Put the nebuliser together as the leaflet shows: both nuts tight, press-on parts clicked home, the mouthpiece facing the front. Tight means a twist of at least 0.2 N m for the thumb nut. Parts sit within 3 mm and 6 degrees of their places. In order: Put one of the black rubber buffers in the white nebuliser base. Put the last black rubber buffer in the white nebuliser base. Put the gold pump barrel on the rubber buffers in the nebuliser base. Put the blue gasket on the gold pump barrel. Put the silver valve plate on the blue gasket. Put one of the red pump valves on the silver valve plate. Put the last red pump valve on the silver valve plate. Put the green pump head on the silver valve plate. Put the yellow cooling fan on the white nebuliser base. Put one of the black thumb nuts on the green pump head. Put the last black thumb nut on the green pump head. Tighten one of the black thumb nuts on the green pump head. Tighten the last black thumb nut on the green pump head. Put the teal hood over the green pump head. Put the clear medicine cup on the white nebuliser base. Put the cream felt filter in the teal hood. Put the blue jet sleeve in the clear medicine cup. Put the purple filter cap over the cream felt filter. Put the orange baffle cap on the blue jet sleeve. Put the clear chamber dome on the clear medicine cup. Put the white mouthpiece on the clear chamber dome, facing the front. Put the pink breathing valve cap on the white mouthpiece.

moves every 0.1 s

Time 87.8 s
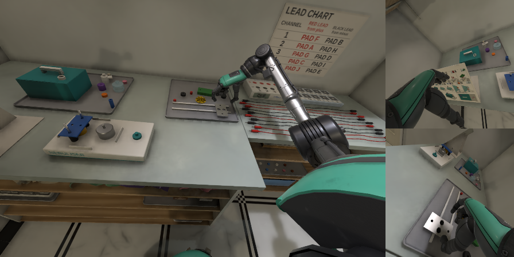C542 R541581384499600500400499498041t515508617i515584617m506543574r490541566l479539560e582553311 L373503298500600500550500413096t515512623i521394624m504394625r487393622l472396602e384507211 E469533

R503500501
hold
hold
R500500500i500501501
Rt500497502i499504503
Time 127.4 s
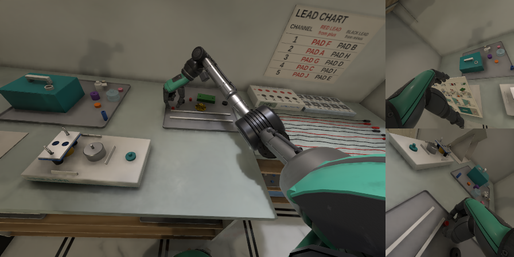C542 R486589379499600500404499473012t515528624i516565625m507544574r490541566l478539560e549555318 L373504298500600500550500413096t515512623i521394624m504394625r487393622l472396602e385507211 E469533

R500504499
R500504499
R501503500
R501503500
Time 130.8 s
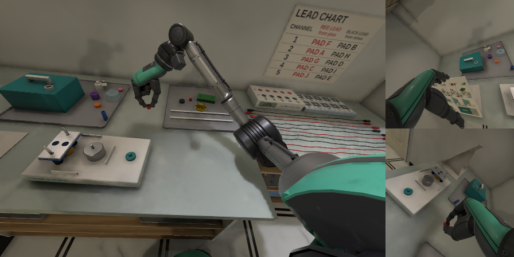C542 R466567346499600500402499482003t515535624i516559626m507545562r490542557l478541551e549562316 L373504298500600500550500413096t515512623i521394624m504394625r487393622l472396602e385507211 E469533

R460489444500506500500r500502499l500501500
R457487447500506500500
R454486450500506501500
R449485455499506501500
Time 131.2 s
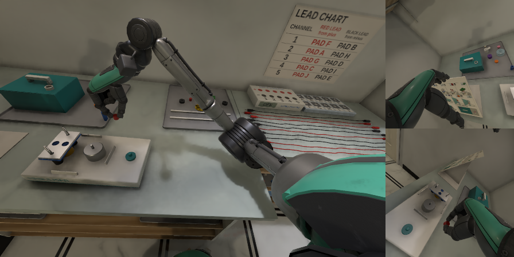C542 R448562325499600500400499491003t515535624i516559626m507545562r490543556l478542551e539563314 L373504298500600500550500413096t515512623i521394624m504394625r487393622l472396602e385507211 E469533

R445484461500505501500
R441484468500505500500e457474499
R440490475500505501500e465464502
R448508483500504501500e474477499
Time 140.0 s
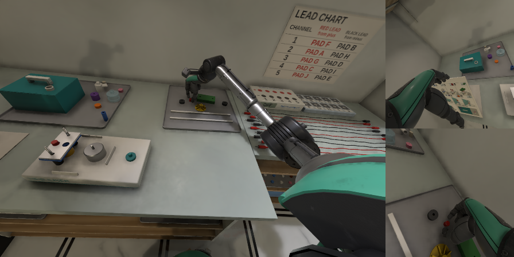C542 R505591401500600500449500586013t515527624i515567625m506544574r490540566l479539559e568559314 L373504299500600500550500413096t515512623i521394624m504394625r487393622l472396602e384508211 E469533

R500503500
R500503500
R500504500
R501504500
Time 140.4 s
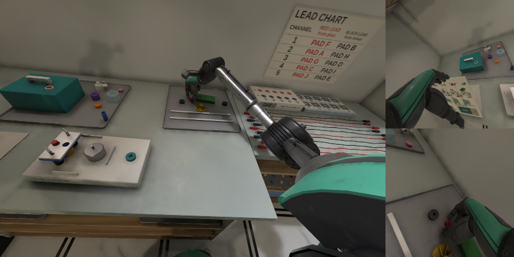C542 R505592401500600500449500586013t515527624i515567625m506544574r490540566l479539559e568559314 L373504299500600500550500413096t515512623i521394624m504394625r487393622l472396602e384508211 E469533

R500499499
hold
hold
R501500500i500499500
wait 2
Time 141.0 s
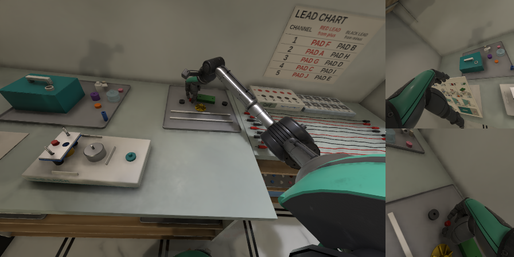C542 R505591401500600500449500586013t515527624i515567625m506544574r490540566l479539559e568559314 L373504299500600500550500413096t515512623i521394624m504394625r487393622l472396602e384508211 E469533

R500498500t500503500i501496500
R500496500t500504500i501495500
hold
Rt500503500i500495500
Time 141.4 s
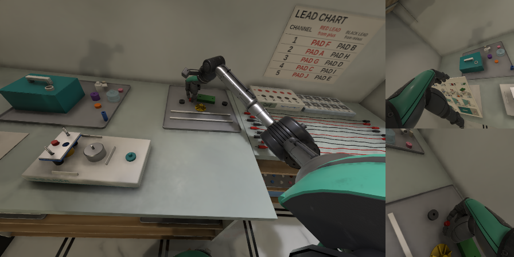C542 R505591400500600500449500586007t515531624i516562625m506544574r490540566l479539559e568559314 L373504299500600500550500413096t515512623i521394624m504394625r487393622l472396602e384508211 E469533

Rt500503500i500495500
Rt500503500i500495500
Rt499503500i500495500
Rt500501499i501497499
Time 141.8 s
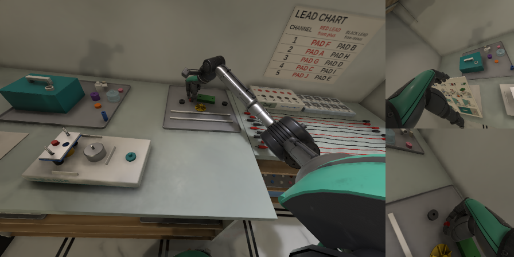C542 R505591401500600500449500586004t515533624i516558626m506544574r490540566l479539559e568559314 L373504299500600500550500413096t515512623i521394624m504394625r487393622l472396602e384507211 E469533

Rt500506498i501493497m500500498r500500498l500501498
Rt501507498m500500497r500500497l501500497
Rt501508498i501493498
Rt501508498m500500497r500500497l501500497
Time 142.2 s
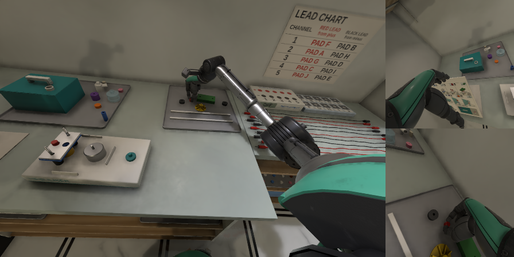C542 R505591401500600500449500586003t515533624i516557625m506544571r490540563l479539557e568559314 L373504299500600500550500413096t515512623i521394624m504394625r487393622l472396602e384508211 E469533

R500497500m500500497r500500497
R500485499500499501500t501508498m500500497l500500498
R499470498500497501500m500500497r500500497l500500498
R495453493500492500500i501492497m500500497l500501498
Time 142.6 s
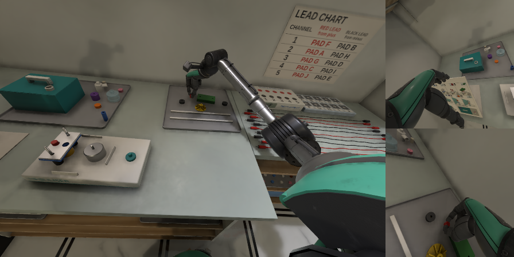C542 R505583400499600500447500585003t515533624i516557626m506544568r491540560l479539554e568557315 L373504299500600500550500413096t515512623i521394624m504394625r487393622l472396602e384507211 E469533

R488443485500486500500
R477444474500481500500m500500497r500501498l500501498
R469453464500478500500
R462465457500475500500
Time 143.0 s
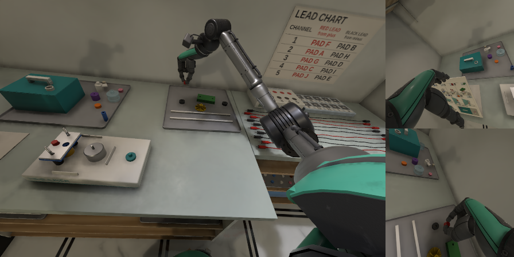C542 R495561389499600501426499567003t515533624i516557625m507544565r491541557l479540552e565551318 L373504299500600500550500413096t515512623i521394624m504394625r487393622l472396602e384508211 E469533

R458475453500473500500i501493498m500501498r499501499l500501499
R454485450500471500500
R453491448500470500500
R453496448499469500500r500501499
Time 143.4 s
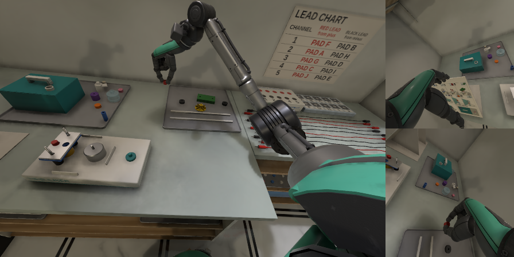C542 R476555368499600502405499532003t515533624i516557625m507545563r490541557l478541551e557551319 L373504299500600500550500413096t515512623i521394624m504394625r487393622l472396602e384508211 E469533

R453499448499468500500e473500502
R453500448499468500500
R453501448499468500500
R452501448499468500500
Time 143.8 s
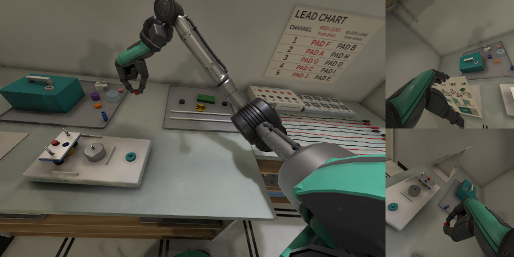C542 R457555347499600501401499487003t515533624i516557625m507545563r490542556l478541551e545551320 L373504299500600500550500413096t515512623i521394624m504394625r487393622l472396602e384508211 E469533

R453500449500470501500
R453500448500472501500
R454501448499473500500
R453502449499475500500e461486491
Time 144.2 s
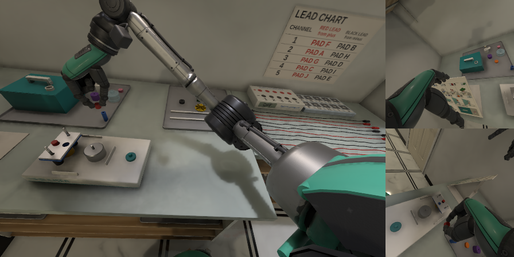C542 R438555325499600500414499449003t515534624i516557625m507545563r490542556l478541551e527549317 L373504299500600500550500413096t515512623i521394624m504394625r487393622l472396602e384508211 E469533

R455506451500478501500e469480494
R462519459500483501500e476489492
R472532469500487500500
R484534483499493500500
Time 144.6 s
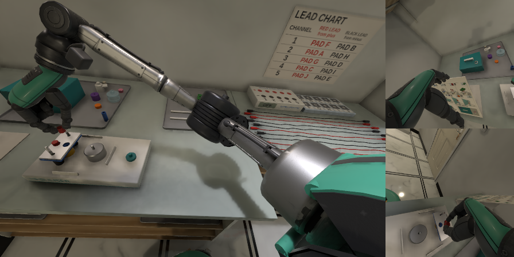C542 R423565309499600500429499430003t515534624i516557625m507545563r490542556l478541551e515545314 L373504299500600500550500413096t515512623i521394624m504394625r487393622l472396602e385508211 E469533

R495527494499497501500
R500515500
R501506500
hold
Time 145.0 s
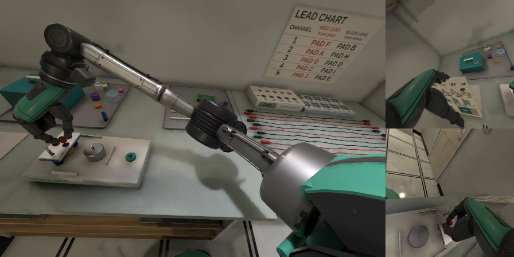C542 R423570309498600499429498429003t515534624i516557625m507545563r490542556l478541551e515549312 L373504299500600500550500413096t515512623i521394624m504394625r487393622l472396602e384508211 E469533

hold
R500500500
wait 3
R500500500
R499500500
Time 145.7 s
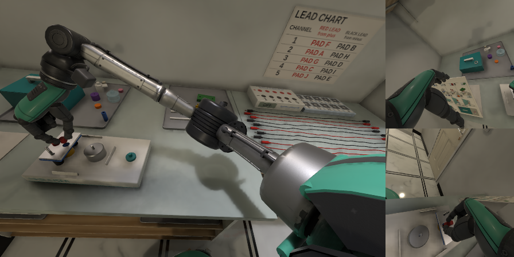C542 R423570309498600499429498429003t515534624i516557625m507545563r490542556l478541551e515549312 L373504299500600500550500413096t515512623i521394624m504394625r487393622l472396602e384508211 E469533

R498501501500500499500
R498501501
R499502500
R500503499
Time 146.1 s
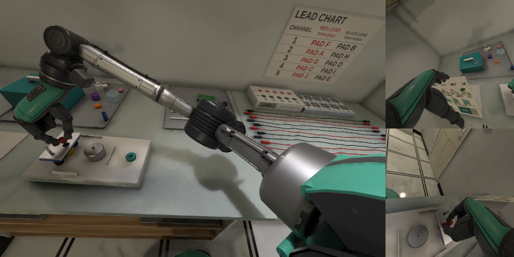C542 R422571309499600499429498429003t515534624i516557625m507545563r490542556l478541551e514549312 L373504299500600500550500413096t515512623i521394624m504394625r487393622l472396602e384508211 E469533

R500505499
R500505500
R500505500
R500503500
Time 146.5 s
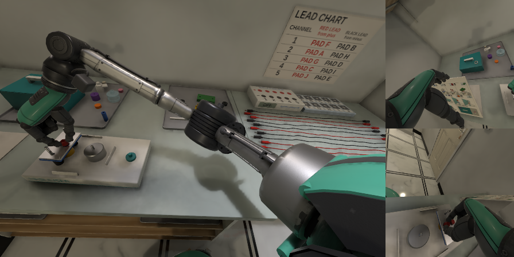C542 R422573309499600499429498429003t515534624i516557625m507545563r490542556l478541551e515550312 L373504299500600500550500413096t515512623i521394624m504394625r487393622l472396602e384508211 E469533

R500503500
R500503500
R500503500
R500503500
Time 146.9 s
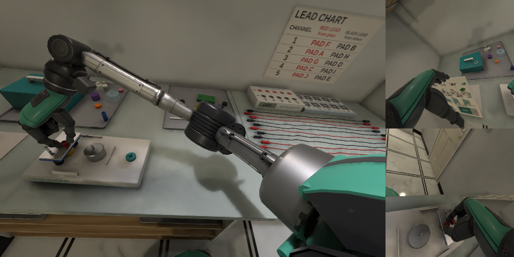C542 R422574309499600499429498429003t515534624i516557625m507545563r490542556l478541551e515551311 L373504299500600500550500413096t515512623i521394624m504394625r487393622l472396602e384508211 E469533

R500504500
R500500500
hold
hold
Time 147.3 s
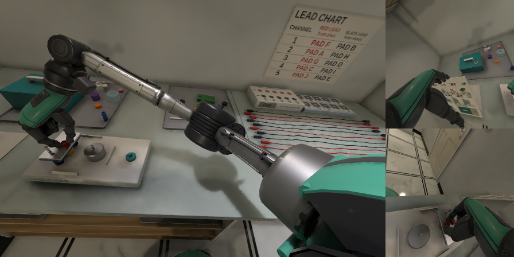C542 R422574309499600499429498429003t515533624i516557625m507545563r490542556l478541551e515551311 L373504299500600500550500413096t515512623i521394624m504394625r487393622l472396602e384508211 E469533

hold
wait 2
Rt502506498i501495498r500501500
R501500500t500502499i500498499
Rt500499500i500501500r500499500
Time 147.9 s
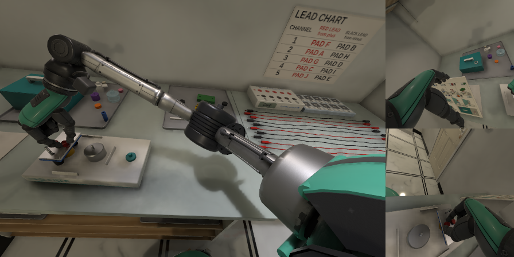C542 R422574309499600499429498429004t516533624i516557625m507545563r490543556l478541551e515551311 L373504299500600500550500413096t515512623i521394624m504394625r487393622l472396602e384508211 E469533

Ri500501500r500499500
Rt500498500i500502500
Rt500498500i500503500
Rt500494500i499508500m500500502r500500501l500499501
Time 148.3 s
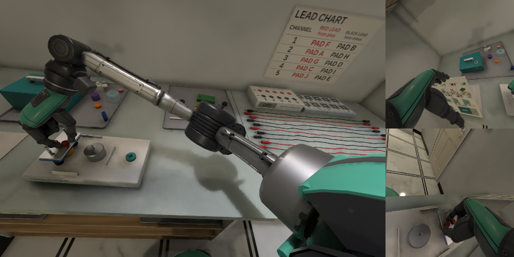C542 R422574309499600499429498429007t515531624i516559625m507545563r490542556l478541551e515551311 L373504299500600500550500413096t515512623i521394624m504394625r487393622l472396602e384508211 E469533

Ri499510500m500501504r500498503l501498503
Rt500498500i499509500m500499505r500499506l500498505
Ri499506500m500498507r500499504
R500497500t500501500i499504500r500500503
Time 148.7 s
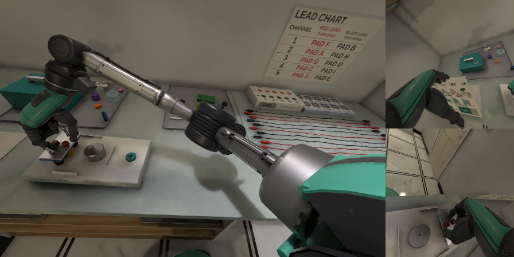C542 R422574309499600499429498429015t515527624i515569625m507544569r490540561l478539555e515551311 L373504299500600500550500413096t515512623i521394624m504394625r487393622l472396602e384508211 E469533

R500486499i499502500m500499505r500500502l501500502
R501472500500501500500i500498500r500500502l501500502
R508458507500507500500i501496500r500500502
R519454516500514500500m500500501r500500502l500500502
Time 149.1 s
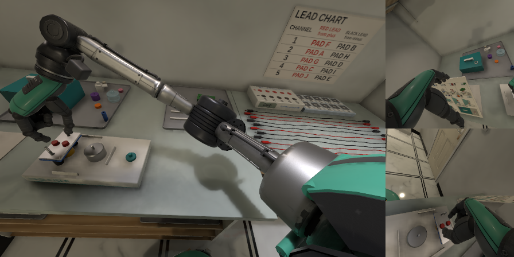C542 R423565310499600499427498432014t515527624i515569625m507543573r490540564l479539558e515547313 L373504299500600500550500413096t515512623i521394624m504394625r487393622l472396602e385508211 E469533

R532466528501522500500r500500502
R541484537500528500500
R544499540500531499500l500500501
R542504538500531499500e551509510
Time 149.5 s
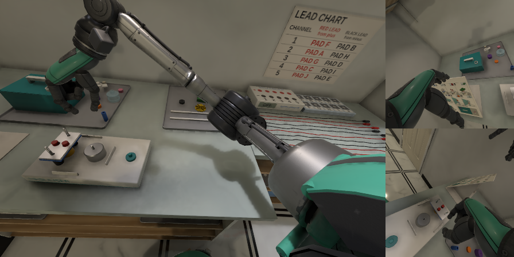C542 R438556324499600500407499463013t515527624i516567625m507543574r490540565l479539559e531547319 L373504299500600500550500413096t515512623i521394624m504394625r487393622l472396602e384508211 E469533

R539507535500531499500
R539506535500532500500
R540507536500532500500
R542507538501531499500
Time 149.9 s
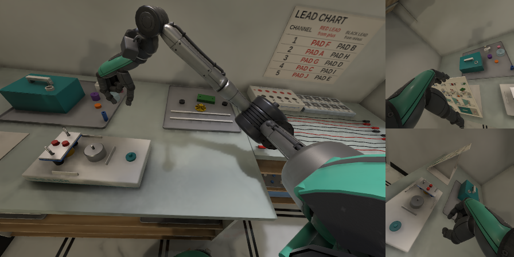C542 R454559339499600500400499507013t515527624i516567625m507543574r490540566l478539560e550550320 L373504299500600500550500413096t515512623i521394624m504394625r487393622l472396602e384508211 E469533

R543507538500527499500
R541507536500523499500
R532506529500516500500
R522504520500510500500
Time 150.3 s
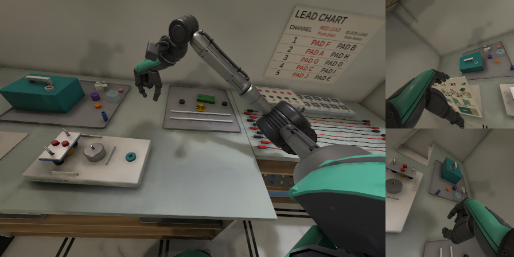C542 R470562354500600500408500540013t515527624i516567625m507543574r490540566l478539560e563551319 L373504299500600500550500413096t515512623i521394624m504394625r487393622l472396602e384508211 E469533

R511502511
R504500504501502499500
hold
hold
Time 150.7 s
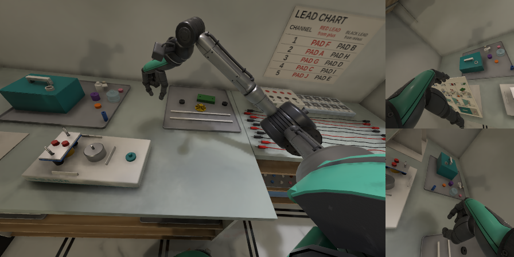C542 R473562357500600500410500544013t515527624i516567625m507543574r490540566l478539560e565551318 L373504299500600500550500413096t515512623i521394624m504394625r487393622l472396602e384508211 E469533

hold
Rt499496501i500505502m499500505
Rt499484502i500518502m498505522
Rt500471501i503526501m497525543
Rt500466498i506530498m499549545
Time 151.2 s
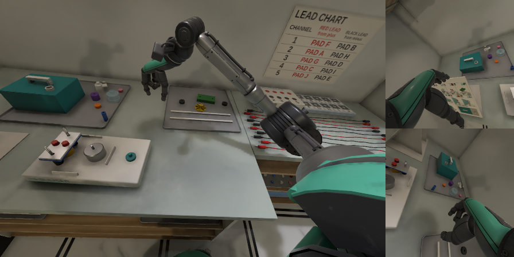C542 R473562356500600500410500544038t515513626i516584627m505547597r490540566l478539560e565551318 L373504299500600500550500413096t515512623i521394624m504394625r487393622l472396602e384508211 E469533

Rt501475497i505519498m501557529
Ri505512497m502535509
Rm502520500
hold
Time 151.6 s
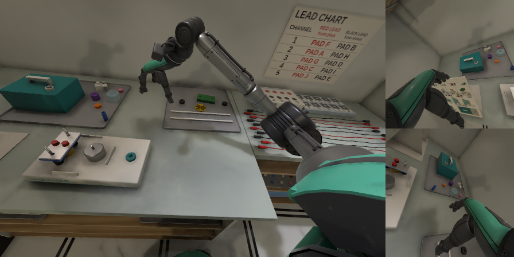C542 R473562356500600500410500544096t515488623i523602625m506601626r490540566l478539560e565551318 L373504299500600500550500413096t515512623i521394624m504394625r487393622l472396602e384508211 E469533

R502500501t500502500i501499500m500498499
R510503509500504500500t500507501i501494500m500489500
R521507520500509500500t500513501i501491500m500489500
R535512531500518500500t499515501m500488500
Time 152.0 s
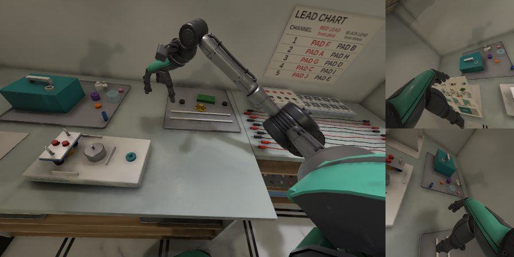C542 R477564360500600500413500549085t516495624i524595626m506595626r490540566l478539560e568551318 L373504299500600500550500413096t515512623i521394624m504394625r487393622l472396602e385508211 E469533

R543515538500526500500t499513500i500492499m500495500e527497492
R545515540500531500500t500505500i500498499m500495500
R543514539500532500500t500503500i500497500m500496500
R540513537500532500500t500502500i500501500m500499500
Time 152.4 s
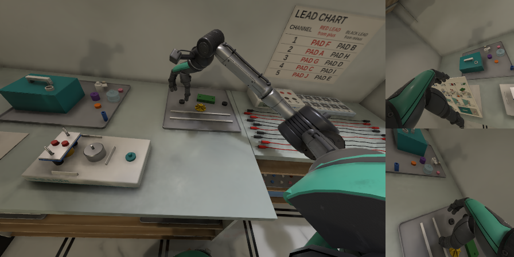C542 R495570376500600499439501579068t515506624i524589625m506588625r490540566l478539560e577550314 L373504299500600500550500413096t515512623i521394624m504394625r487393622l472396602e384508211 E469533

R539513536501533500500t500507500i500497500m500498500r500500499l500500499
R541514537501533500500t500500499i500501500r500500501l501500500
R542515538501533500500t500504500i500497500m500496500r499500500l500500499
R542517538500530500500t500497500i500498500m500499500r500500501l500500501
